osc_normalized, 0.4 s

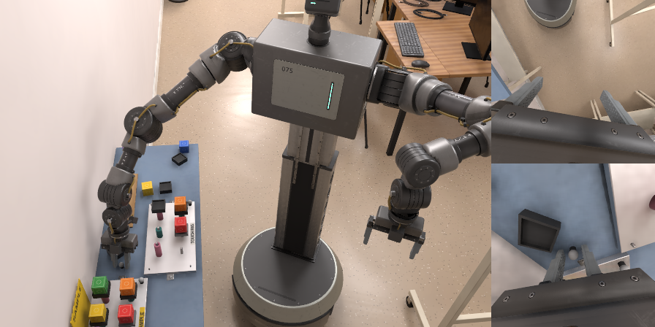R 610 -454 17, 28 7 -96, -24 97 0, 32. L 465 351 371, 0 0 -100, 0 100 0, 110. Base. Camera 1271 253 1359, -67 -26 -70, -38 93 2

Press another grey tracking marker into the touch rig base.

[0.000, 0.000, 0.000, 0.000, 0.000, 0.000, 1.00, 0.000, 0.000, 0.000, 0.000, 0.000, 0.000, -1.00, 0.000, 0.000, 0.000]
